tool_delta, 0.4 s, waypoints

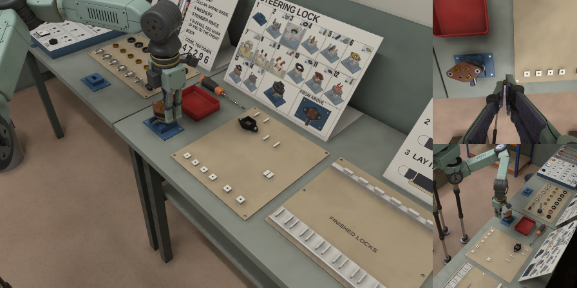R -113 577 740, 0 100 -1, 62 -1 -79, 3. Base. Camera 682, 0 68 73, 100 0 0

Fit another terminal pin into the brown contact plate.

R504414489501500503497 B500500500
